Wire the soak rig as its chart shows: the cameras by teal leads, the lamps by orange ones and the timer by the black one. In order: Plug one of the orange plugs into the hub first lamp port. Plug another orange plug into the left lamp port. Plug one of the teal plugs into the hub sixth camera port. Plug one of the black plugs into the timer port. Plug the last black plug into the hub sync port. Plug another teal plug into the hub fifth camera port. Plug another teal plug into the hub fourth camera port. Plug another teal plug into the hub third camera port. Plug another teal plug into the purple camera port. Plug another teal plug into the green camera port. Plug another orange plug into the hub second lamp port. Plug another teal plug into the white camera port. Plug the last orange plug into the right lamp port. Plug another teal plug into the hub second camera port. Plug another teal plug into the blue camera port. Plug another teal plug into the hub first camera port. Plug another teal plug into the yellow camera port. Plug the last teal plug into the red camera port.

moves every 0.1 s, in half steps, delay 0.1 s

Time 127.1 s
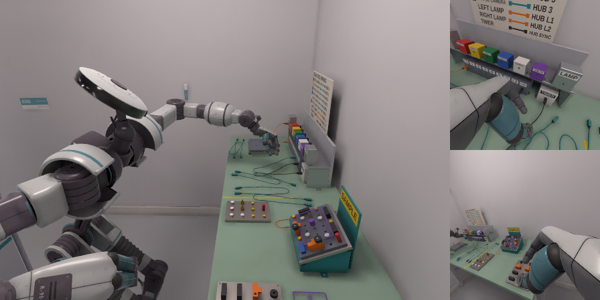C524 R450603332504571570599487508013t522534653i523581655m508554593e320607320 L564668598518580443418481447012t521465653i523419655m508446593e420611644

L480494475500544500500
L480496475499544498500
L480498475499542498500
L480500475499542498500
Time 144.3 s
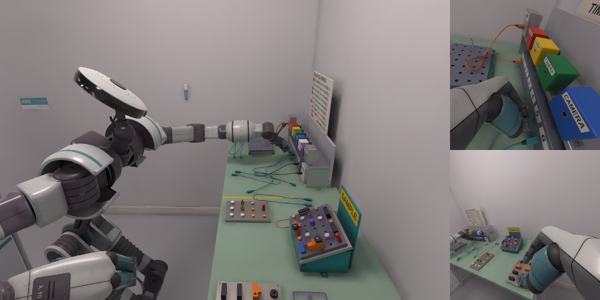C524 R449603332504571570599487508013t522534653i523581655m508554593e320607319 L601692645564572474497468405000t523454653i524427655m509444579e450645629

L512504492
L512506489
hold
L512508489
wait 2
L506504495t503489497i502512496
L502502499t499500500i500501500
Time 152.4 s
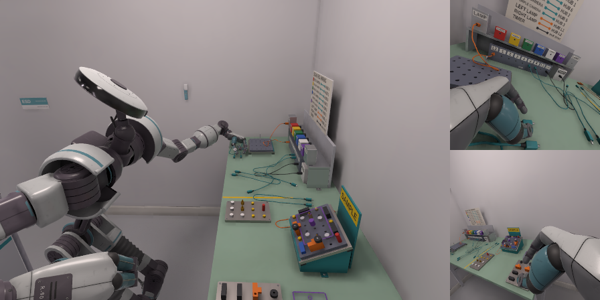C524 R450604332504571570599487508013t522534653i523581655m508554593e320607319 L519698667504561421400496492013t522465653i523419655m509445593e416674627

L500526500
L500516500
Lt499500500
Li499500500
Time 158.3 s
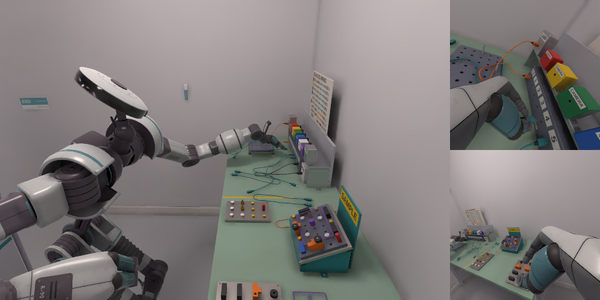C524 R450604332504571570599487508013t522534653i523581655m508554593e320607320 L591688658579557477494471405000t523455652i525427654m509445578e437678618

Lt502497499i500504499
Lm500500501
hold
Lt500496499
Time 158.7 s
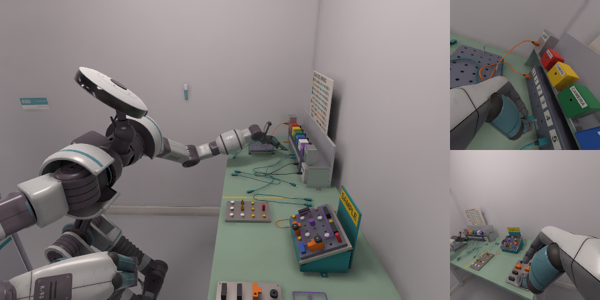C524 R450603332504571570599487508013t522534653i523581655m508554593e320607320 L591688658579557478495471404000t524456653i524427654m509445579e438679618

L503502500
L509506498500498497500
L516508497500496497500e512504492
L520512496500494497500e518504490
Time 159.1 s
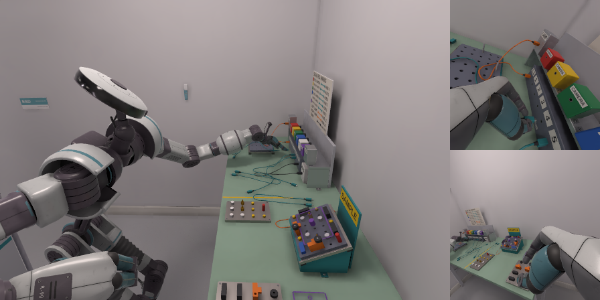C524 R450603332504571570599487508013t522534653i523581655m508554593e320607320 L592689657580557479495471404000t524457653i524427654m509445579e438679617

L521510497499494498500
L519510494500496500500
L516504497500496500500
hold
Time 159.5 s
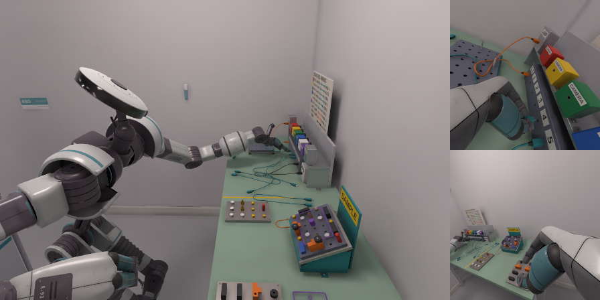C524 R450603332504571570599487508013t522534653i523581655m508554593e320607319 L596691657581556481498471404000t524457653i524427654m509445579e442680615

hold
hold
hold
L502502499
L504504499
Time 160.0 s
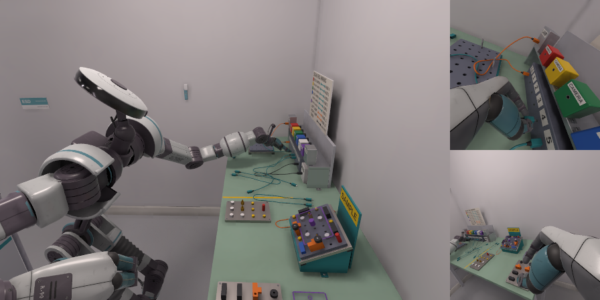C524 R450603332504571570599487508013t522534653i523581655m508554593e320607319 L597691657581556482499471404000t524457653i524427654m509445579e443680614

L507506499
L506506500
L506506500
L506502500
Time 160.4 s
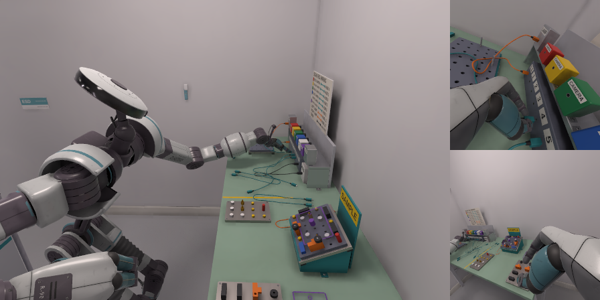C524 R450604332504571570599487508013t522534653i523581655m508554593e320607320 L598692657581556482499471404000t524457653i524427654m509445579e444680613

L506500500
L504500502
hold
L503500500
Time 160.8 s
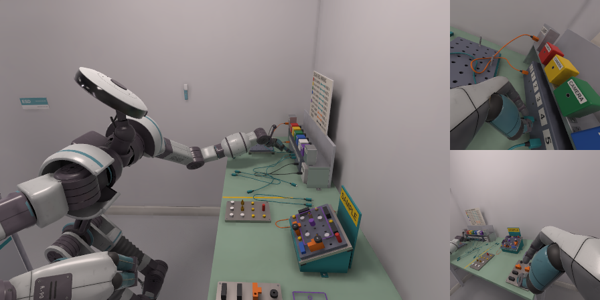C524 R450603332504571570599487508013t522534653i523581655m508554593e320607319 L599693657581556482499471404000t524456653i524427654m509445579e445680613

Li501505499
Lt501494499i501507498
Lt501493498i501508497
L504502499t501487496i502513495
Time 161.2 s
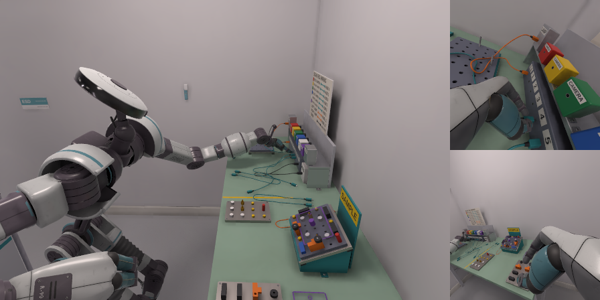C524 R450603332504571570599487508013t522534653i523581655m508554593e320607319 L599693657581556482499471404000t524456653i524427654m509445579e446680613

L506502498t502482494i503518494
L509502495t502481493i503519493
L510504494
L512504492m500500499
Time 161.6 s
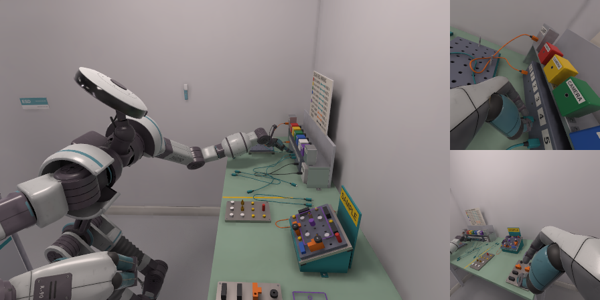C524 R449603332504571570599487508013t522534653i523581655m508554593e320607319 L600692657581556482499471404000t523455652i524428654m509445579e446680612

L511504491t503482494
L509504492
L510508494
L511508498
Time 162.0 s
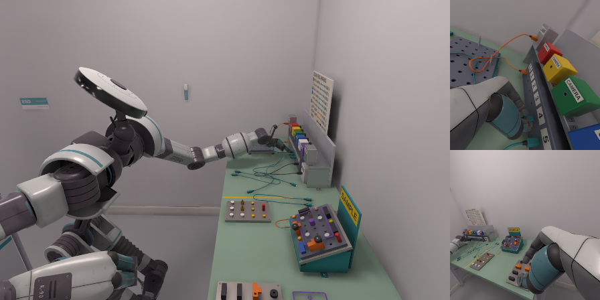C524 R449603332504571570599487508013t522534653i523581655m508554593e320607319 L600693656581556483500471404000t523455652i524428654m509445578e447680612

L511506498
L513504497
L513502494
L513504491
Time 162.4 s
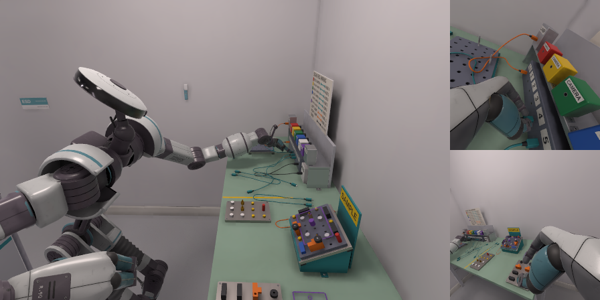C524 R449603332504571570599487508013t522534653i523581655m508554593e320607319 L601693657581556483499471404000t523455652i524428654m509445578e447680612

L513508491
hold
hold
hold
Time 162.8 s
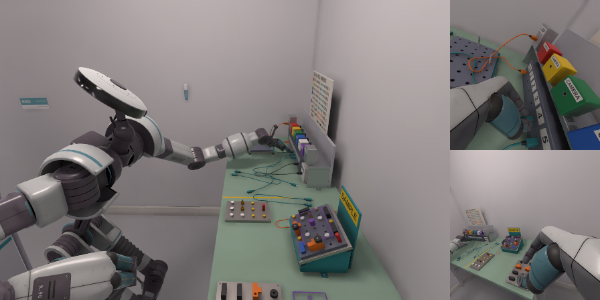C524 R449603332504571570599487508013t522534653i523581655m508554593e320607319 L601693656581556483500471404000t523455652i524428654m509445578e448680612

Lt505481493i504521492
L513506491t505480493
hold
L512506489t503480493
L511506491
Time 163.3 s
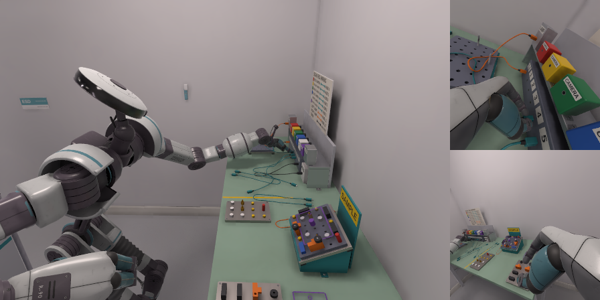C524 R449603332504571570599487508013t522534653i523581655m508554593e320607320 L601693656581556483500471404000t524455652i525428654m509445578e448680611

L510508494
L512508495
L511506498500502500500
L512504495
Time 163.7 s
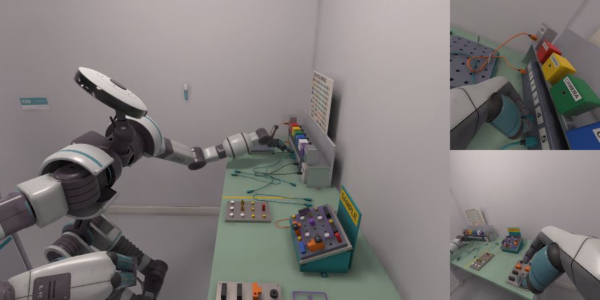C524 R449603332504571570599487508013t522534653i523581655m508554593e320607320 L601693656581556483500471404000t524455652i525428654m509445578e448680611

L513504494
L513506491
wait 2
L507504496t502490497i501511496
L503502497t500501500i500501500
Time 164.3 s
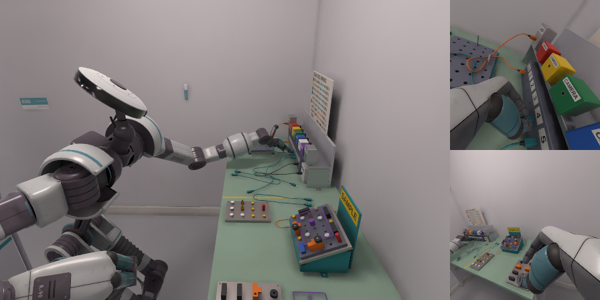C524 R449603332504571570599487508013t522534653i523581655m508554593e320607319 L602692656581556483499471404000t523454652i525427654m509445578e449680611

L503502497i500499500
Lt500501500
Lt500501500
Li500500499
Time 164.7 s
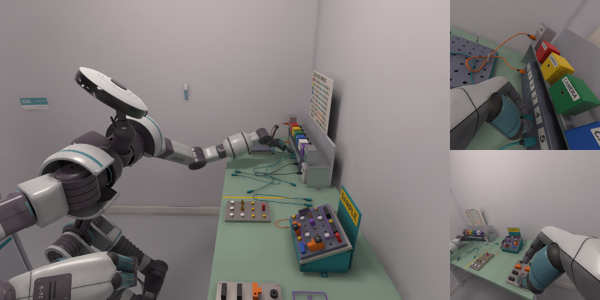C524 R450603332504571570599487508013t522534653i523581655m508554593e320607320 L602693656581556482499471404001t522456652i525424655m509445578e449680611

Lt500503500i500499499
hold
L500500500
hold
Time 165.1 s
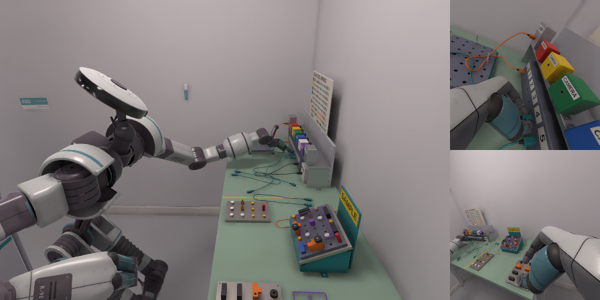C524 R450603332504571570599487508013t522534653i523581655m508554593e320607320 L602693656581556482499471404004t522459652i525423654m509445578e449680611

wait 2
L487492503t500504500i499498500m500501502
L474484507t500505501i499496501m500501507
L460470512t500505501i499496501m500502509e460492530
L451466514t499504501m500501509
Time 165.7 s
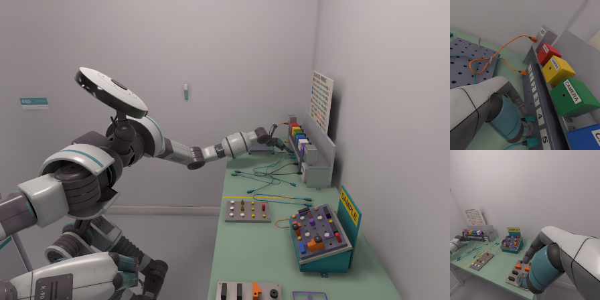C524 R450604332504571570599487508013t522534653i523581655m508554593e320607319 L599691657581556482499471404008t522462653i524420654m509446582e446680612

L464472510i499499500m499500507
Lm499498504
Lm500500503
Lm500500502
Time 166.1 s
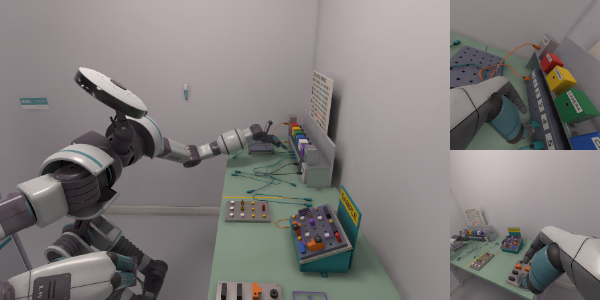C524 R449603332504571570599487508013t522534653i523581655m508554593e320607320 L593686658581556482499471404012t521465653i523419655m508446591e440679617

Lm500500502
Le494486511
L500498500e487466530
Le482448543
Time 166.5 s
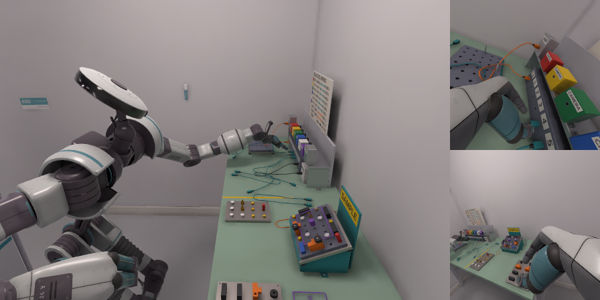C524 R450603332504571570599487508013t522534653i523581655m508554593e320607319 L593686658581556482499471404012t521465653i523419655m508446593e440678617

Le480440547
Le483436544
Le486434542
L500500500e489434536
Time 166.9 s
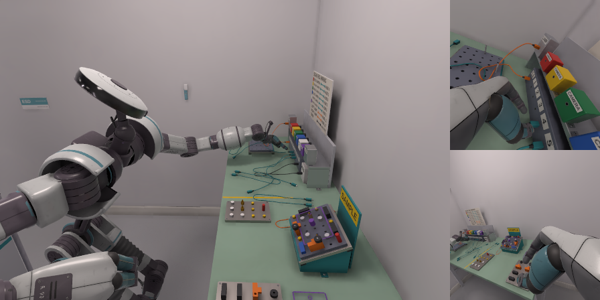C524 R450603332504571570599487508013t522534653i523581655m508554593e320607320 L593687658581556483499471404012t521465653i523419655m508446593e436667626

Le492434534
Le494436529
Le496440525
Le499444520
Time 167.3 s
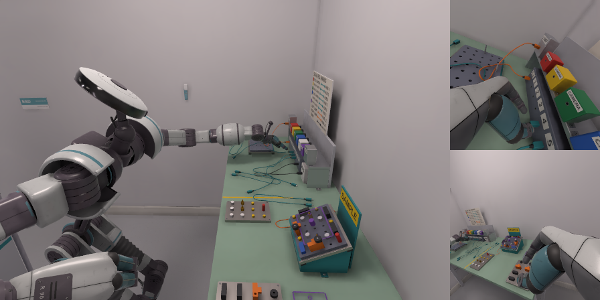C524 R450604332504571570599487508013t522534653i523581655m508554593e320607319 L593687658581556483499471404012t521465653i523419655m508446593e434654633

hold
hold
hold
hold
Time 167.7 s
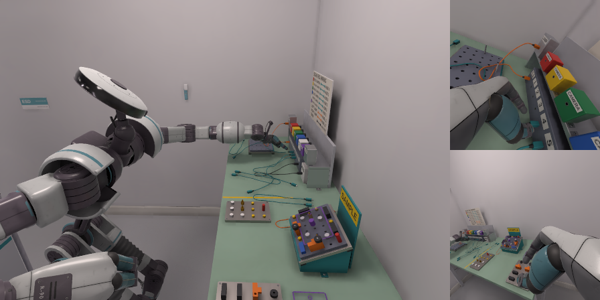C524 R450604332504571570599487508013t522534653i523581655m508554593e320607319 L593686658581556482499471404012t521465653i523419655m508446593e434647635

L487486482498502501500
L476472460
L465456433497504503500e469448525
L462450414495506504500e471440525
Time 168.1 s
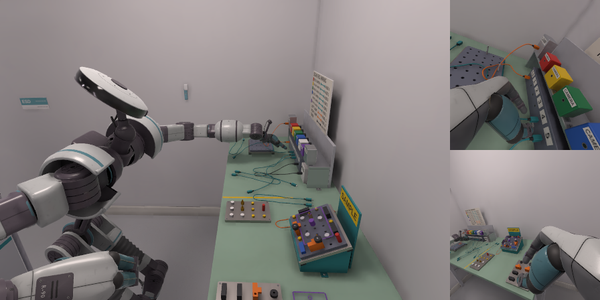C524 R450603332504571570599487508013t522534653i523581655m508554593e320607320 L590683653581556481498471404012t521465653i523419655m508446593e432644637

L467448402494506505500e479448519
L474456395494506505500e492466509
L483464390493506504500e503494500
L489468387493508504500e513514494
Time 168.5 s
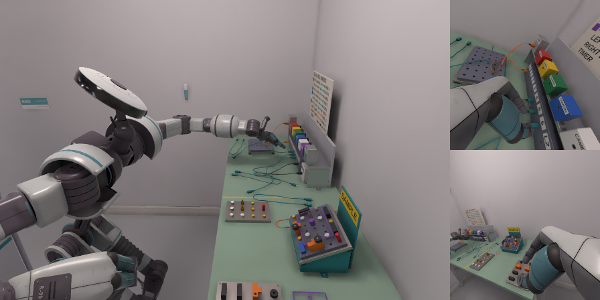C524 R449603332504571570599487508013t522534653i523581655m508554593e320607319 L584673633579557477496467406012t521465653i523419655m508446593e428634640

L496476384494508505500e526534485
L502478384495508504500
L505488381497506503500
L506492383500506503500
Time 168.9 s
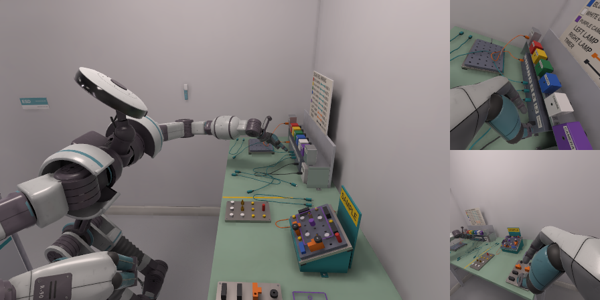C524 R450603332504571570599487508013t522534653i523581655m508554593e320607319 L583668610576558471493464407012t521465653i523419655m508446593e432640638

L506500380501508502500e552558459
L506504380506508500500e554552458
L505512381509508498500e551552455
L503516383511508498500e551554452
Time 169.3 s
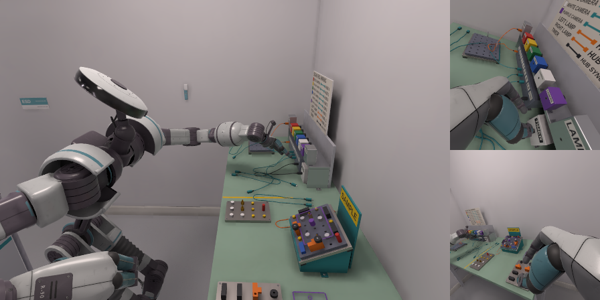C524 R450604332504571570599487508013t522534653i523581655m508554593e320607319 L585669586574560470489466407012t521465653i523419655m508446593e442652631

L500524385513508497500e549552449
L497530385517508495500e544552448
L494540388519508494500e539550447
L493546389520510493500e536550447
